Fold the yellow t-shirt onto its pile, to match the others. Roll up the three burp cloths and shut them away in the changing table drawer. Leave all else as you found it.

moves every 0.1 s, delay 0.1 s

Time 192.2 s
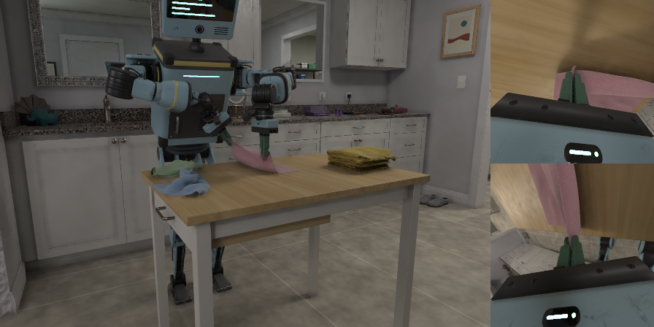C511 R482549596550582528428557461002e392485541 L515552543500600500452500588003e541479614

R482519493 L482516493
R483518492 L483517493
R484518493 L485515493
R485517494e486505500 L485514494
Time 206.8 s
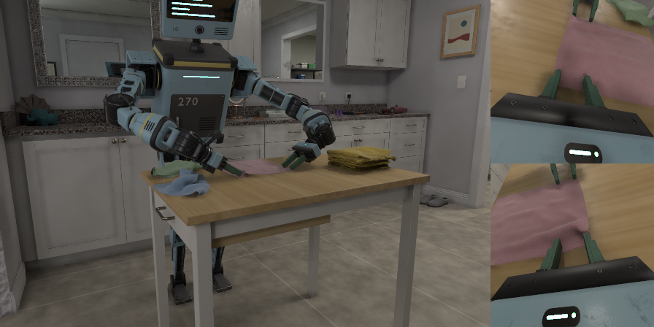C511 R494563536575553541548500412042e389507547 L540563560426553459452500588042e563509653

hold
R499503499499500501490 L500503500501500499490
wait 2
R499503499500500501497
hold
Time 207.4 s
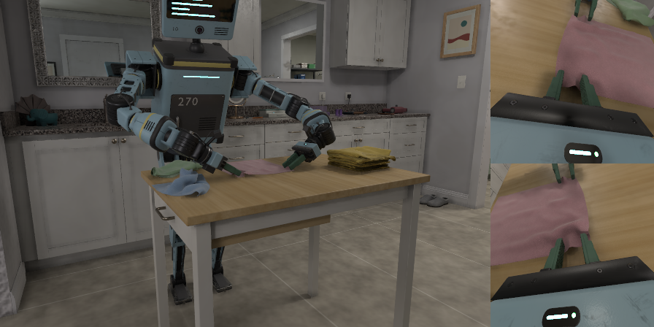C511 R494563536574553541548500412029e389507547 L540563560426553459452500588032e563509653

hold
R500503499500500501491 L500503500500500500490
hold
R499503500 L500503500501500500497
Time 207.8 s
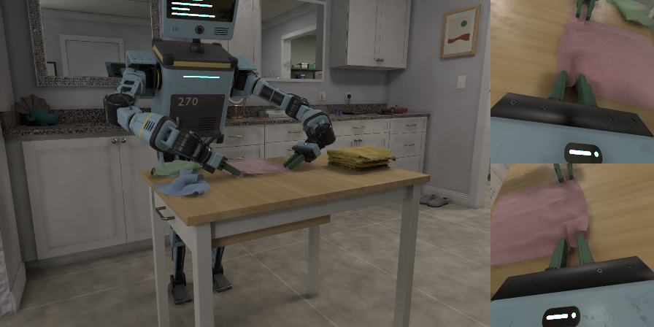C511 R494563536574553541548500412021e390507547 L540563560426553459452501588022e563509653

hold
hold
R500503500499500500490 L500504500500500499490
hold
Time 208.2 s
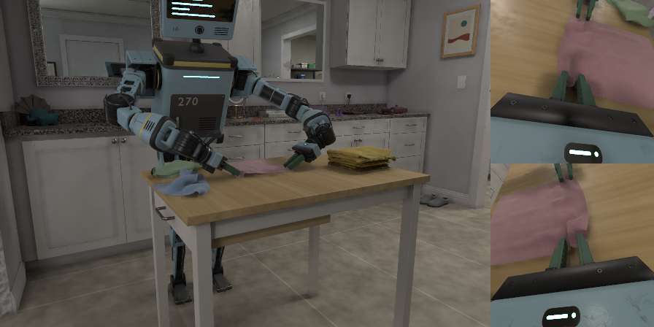C511 R494563536575553541548500412011e389507547 L540563559426553459452501588010e563509653

R500503500500500501500 L500504501
hold
hold
R500503500500500501495 L500504501501501500495
R500503500500500501495 L500504501501501500495
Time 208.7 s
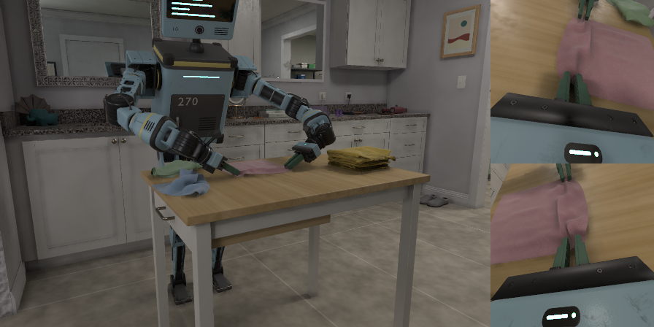C511 R494563536574553541548500412003e389507547 L540563560425552459452501588004e562509652

R500503499 L501504500501500499500
hold
hold
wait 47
R500498499501500501500 L500498502502499500500
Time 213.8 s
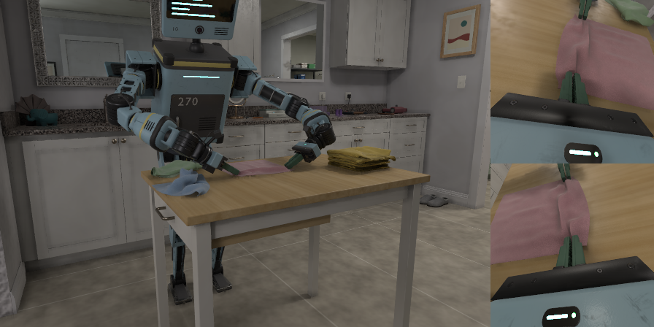C511 R494563536574553541548500412003e389507547 L540563560425553460453500588003e562509652

R500492499503500502500 L500492503504499501500
R500487500504500503500 L499488503505500502500
R499487501505500503500 L499487503505500502500
R498487501505501503500 L498487503506500503500e504490498
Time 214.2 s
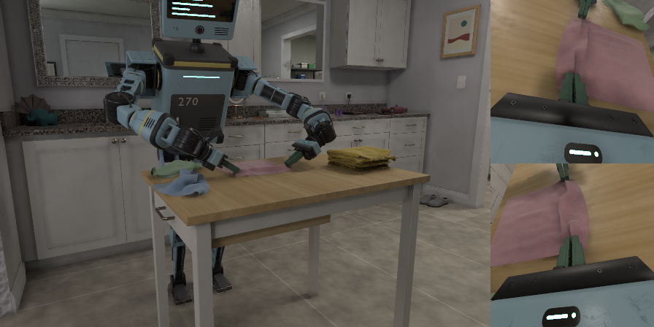C511 R494559536572553544548506413003e390504546 L540560561424553462452494588003e564507653

R498487502506500503500 L499486502507500504500
R499485503508500504500 L498484502507500504500
R499484503509500505495e503488495 L498484503508501504500
R497482504510500505500e503487495 L498481503510501505500
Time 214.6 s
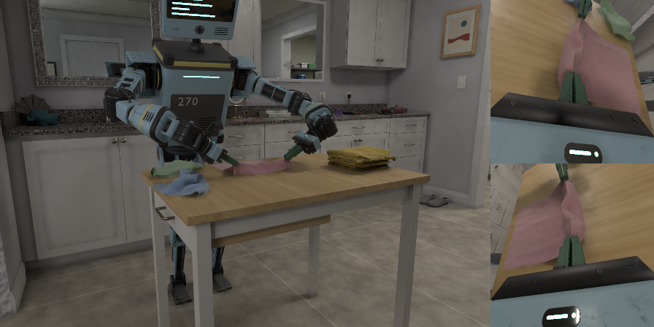C511 R493553537570553549547518413003e390499544 L539553562421553467453483586003e566503652

R497480503511500505500 L497479503511500506500
R497478503512500506500 L496479504512500507500
R496478505513499507500 L496479505513500507500
R496477504514500508500 L496477504514500507500
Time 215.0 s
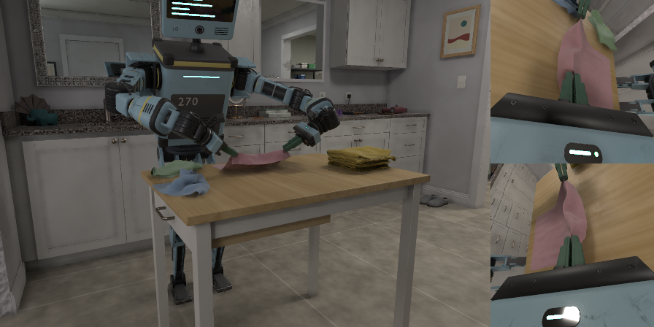C511 R492544539565550558544537418002e391494543 L538544564416550477456463582003e566499649

R496477504515500508500 L496477504515500508500
R496477505516500508500 L495478504516500509500
R496477505516500508500 L495478504516500509500
R496478504516500508500 L495478505516500508500
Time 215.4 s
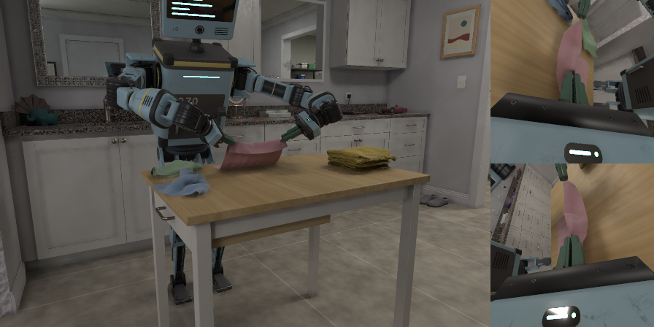C511 R490534541559543568538559429002e393491542 L536534565411543487461441571003e565496645

R496479504516500508500 L495479505516500508500
R495481505516500508500 L495481505515500509500
R495483505516500508500 L495483505515501509500
R495485505515499508500 L495485504515501508500
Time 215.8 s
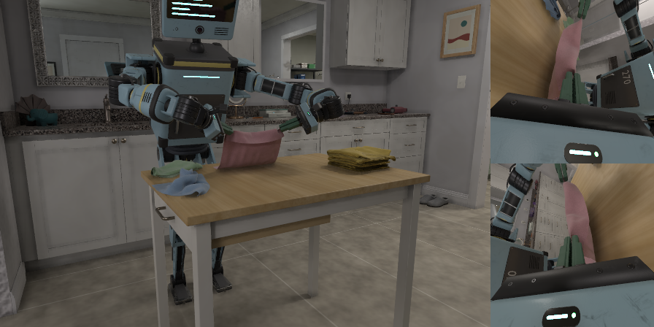C511 R488525543555533577529579446002e395490542 L534525568406533496470421554003e564494642

R496487505515499508500 L495487504515500508500
R496488504515500508500 L495488504515500508500
R495488504515500508500 L495488504515500508500
R495488503515500508500e499498500 L495488504515500508500e499498498
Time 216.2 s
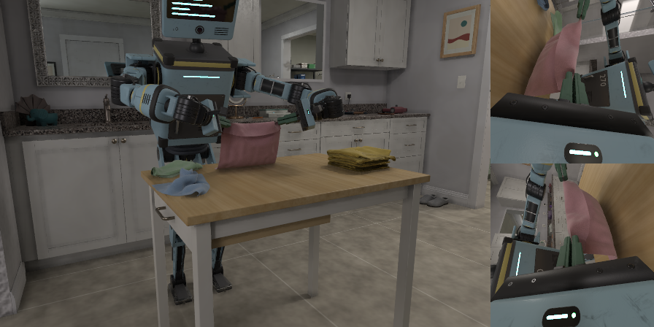C511 R486519545551521583518592465002e397490543 L532519569402521502481408535003e563494640

R494489504515500508500 L494489504515500508500
R494489504515500508500 L495489504515500508500
R494489504515500508500 L494489504515500508500
R495489503515500508500 L494489504515500508500
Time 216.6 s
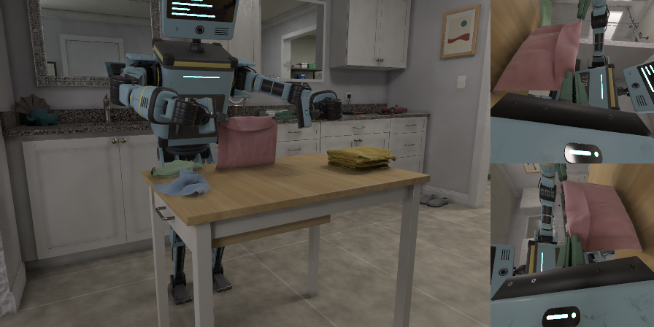C511 R483514546549508587506599487002e395490542 L529514571400508506493401512003e563494641

R494489504516500508500 L494489504515500508500
R494490504516500508500 L495490504515500508500
R494491504515500508500 L494491503515500509500
R494491504515500508500 L494491503515500509500
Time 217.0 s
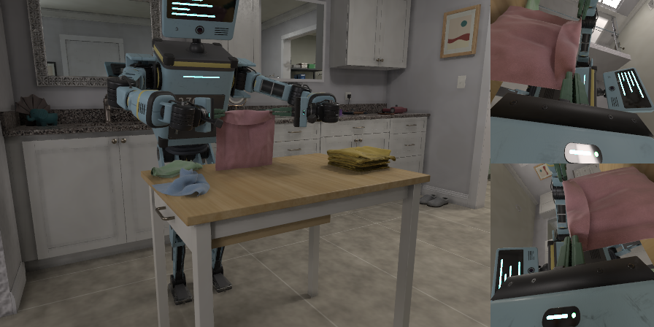C511 R481509548549494587493599510002e392492542 L527510573400494506505401489003e564496643

R494492503516500508500 L494492503515500508500
R493493503516500508500 L494492504515500508500
R494493503515500508500e487501500 L494493504516500508500
R494493503515501508500e487501500 L494494503516500508500
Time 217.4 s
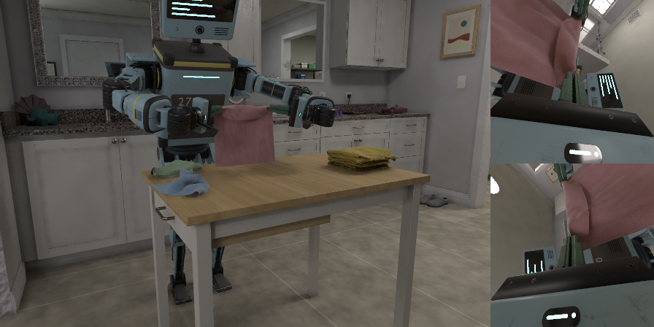C511 R478506549551480584481592533002e387494542 L524506574402480503518407467003e565498647

R495495503515500508500e487503501 L495495503515500508500
R495496503516500508500e487504502 L495496503515500508500e504502511
R495498504516500508500 L494498504515500508500e504502512
R494497503515500508500 L495496503515499509500
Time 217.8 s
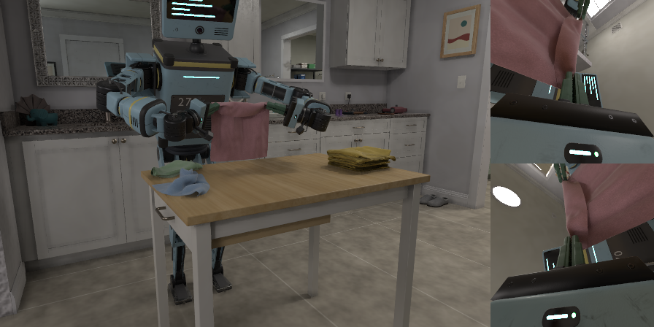C511 R475504551554468578470579553002e381495543 L521504575405468497528420447003e567500652

R494499503515500508500 L495499503515500508500
R495499503515500508500 L496500503515500508500
R496499503515500507500 L495499503515500508500
R495499503515500508500 L496499504516500508500
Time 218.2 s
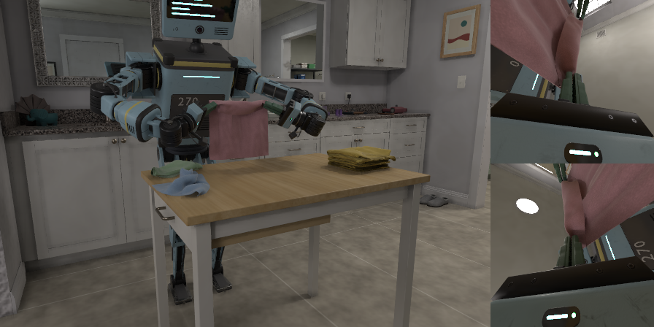C511 R473503552560457568461558571002e375497544 L519503577411457487539441429003e568502657

R495499504515500508500 L495500503515500508500
R495499503515501508500 L496500503515499508500
R496500503515500508500 L496499503515500508500
R495500503515500508500 L496499503515500508500
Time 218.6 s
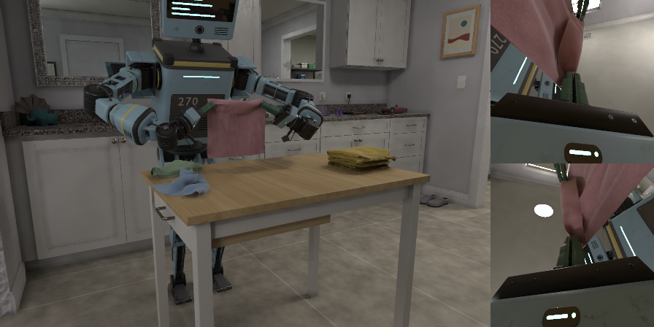C511 R471503554565452558456538581002e368499546 L517503578416451477544462419003e570503663

R495500503515500508500e486498502 L495500502515500508500e504497512
R495500503515500508500 L496500503515500508500
R496500502515500508500 L496499503515500508500
R496500503515500508500 L496500503515500508500
